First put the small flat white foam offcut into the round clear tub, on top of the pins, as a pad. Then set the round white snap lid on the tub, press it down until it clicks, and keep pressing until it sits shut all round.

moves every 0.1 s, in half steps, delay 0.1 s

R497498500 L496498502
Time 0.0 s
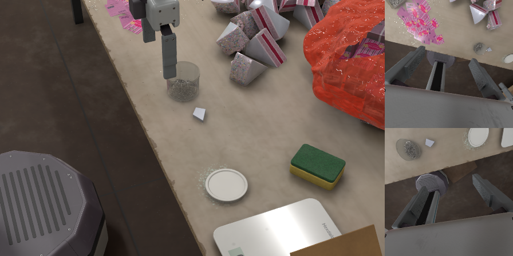C544 R479685481500600499537499407104e441586441 L477661585500600500537500407104e412570601

R497504500 L496504502
R497518500e504520504 L496518502e506522497
R497534503e503536503 L497536500e504540498
R497546503e506548503 L499548501e506550500
R499548501e507548501 L499548501e508548500
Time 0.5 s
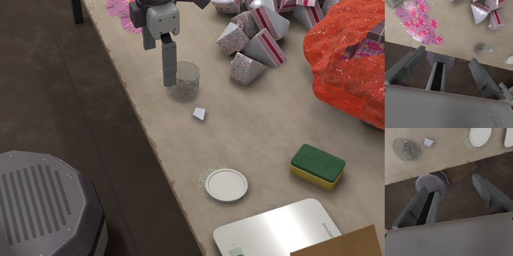C544 R479691481500600500537500407104e441590441 L477666585499600500537500407104e412574601

R497546500e504544501 L497544503e506546500
R497536500e500540503 L496536502e503544497
R496520502e496530502 L496522502e498536496
R496504502
L497498500
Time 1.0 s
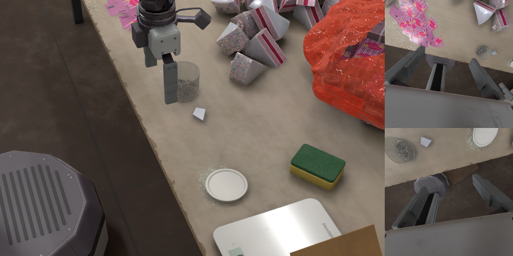C544 R479700481500600500537500407104e441601441 L477676585500600500537500407104e412585601

L497498500
hold
hold
R509516514500484497490
R520534529501468496479
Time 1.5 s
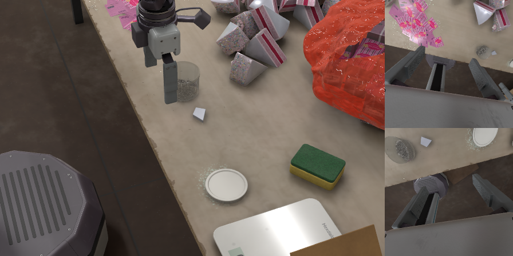C544 R480701481500600499538499407104e441601441 L477676585499600500537500407104e412585601

R528548540503462497500
R533554547503462497479
R533558547503462497500
R532558548504462496486
R530558547504462496500
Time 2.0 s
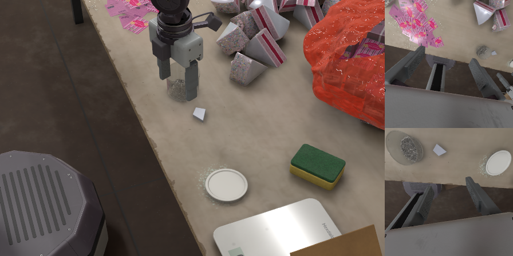C544 R488715492502600502567500426072e454606451 L477676585499600500537500407104e412585601

R529560543504462496483
R526562543504462496500
R521562542504462496488
R520566537504462496500
R518566530506462497500
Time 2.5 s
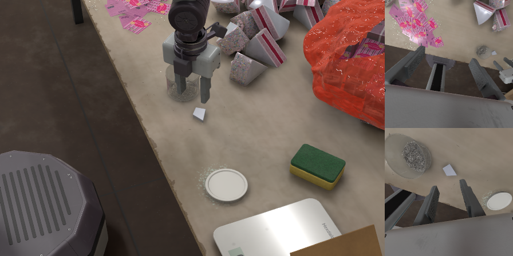C544 R496732503504600506588499453046e466615462 L477676585500600500537500407104e412585601

R509552519506462497500
R502534510506466497500
R497516506503478497500
R497504503501492499500
hold
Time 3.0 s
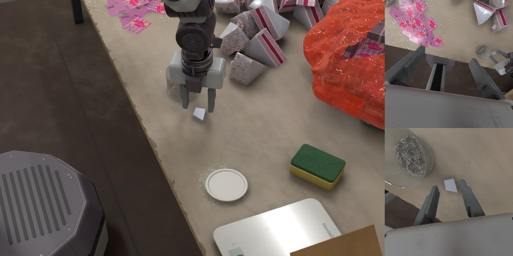C544 R498742507503599510598499479046e472623467 L477676585499600500537500407104e412585601

hold
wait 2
R497496500
hold
R496496502
hold
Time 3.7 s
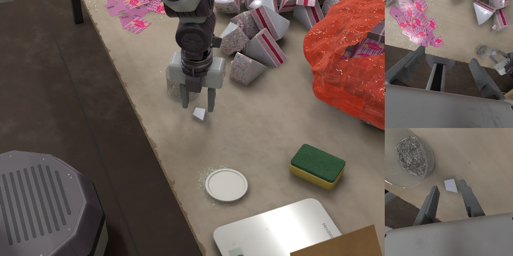C544 R498742507503599510598499479046e472623467 L477676585499600500537500407104e412585601

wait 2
R500508497
R503516494500498500500
R501518496
R499516499500498500484
R499514501
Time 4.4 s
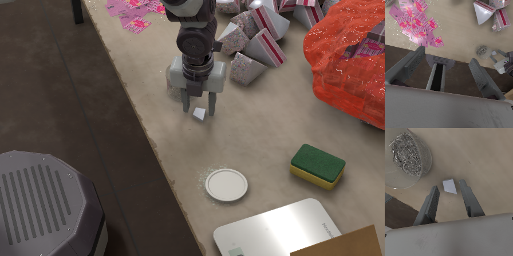C544 R498745506503599510598500479046e472625467 L477676585499600500537500407104e412585601

R499510501
R499504501
hold
hold
R497498500500500500492
hold
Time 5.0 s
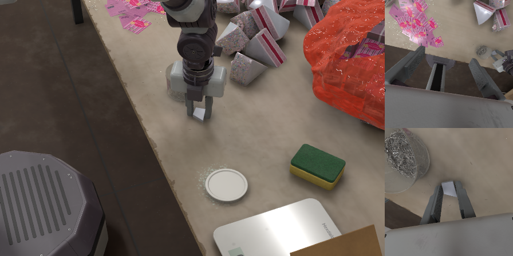C544 R498748506503599510598499480030e473627468 L477676585499600500537500407104e412585601

hold
hold
hold
hold
R497478503
R496458504
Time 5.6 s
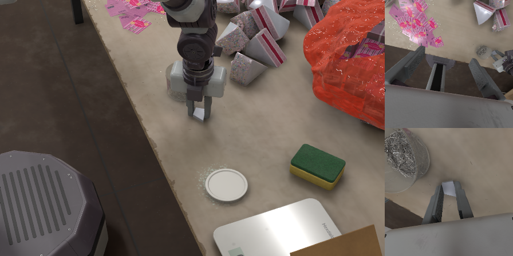C544 R498748506503599511598500480025e473627468 L477676585499600500537500407104e412585601

R496436507501502499500
R493426510
R488422522
R480428533501500501500e483464501
R476444549e493482507
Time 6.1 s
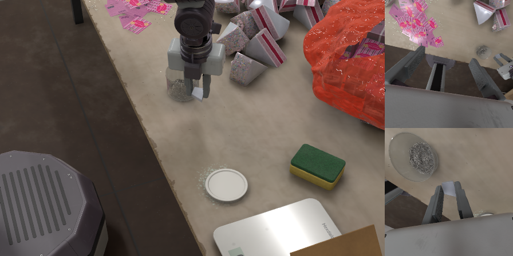C544 R497732509503599511598499479025e468616465 L477676585499600500537500407104e412585601

R474464560e504490525
R470492568500500500500
R472514566501500499500e523516543
R476522549e525532523
R486520527503502500500
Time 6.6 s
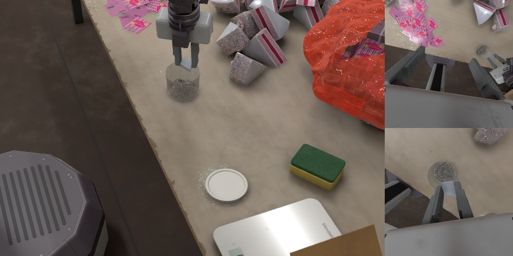C544 R491726524504599512598499479025e469614472 L477676585499600500537500407104e412585600

R492512512
R496504504
hold
hold
R499510499
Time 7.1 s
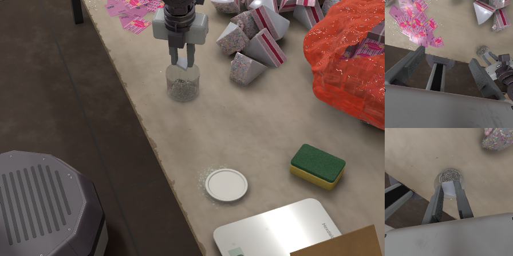C544 R489729528504599513598499478025e472618473 L477676585499600500537500407104e412585601

R498524496
R498540496
R499546499
R497548503
R497544503
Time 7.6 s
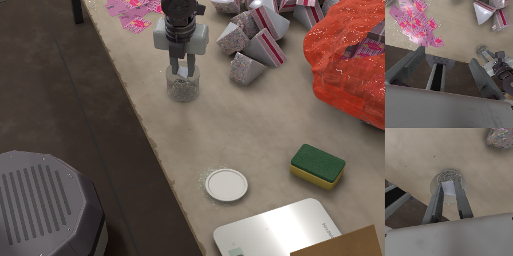C544 R490737527503599513598500478025e474623475 L477676585499600500537500407104e412585601

R499532501
R497520500
R497510500
R497504500500500500514
R499500501500500500506
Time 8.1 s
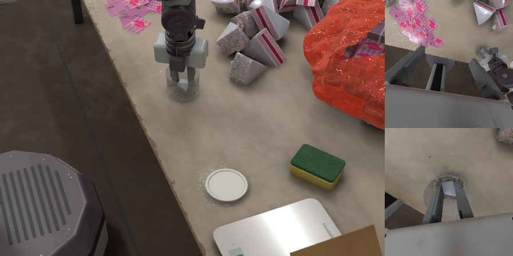C544 R489745527504599513598499478025e476628477 L477676585499600500537500407104e412585601

hold
hold
hold
R497498500
hold
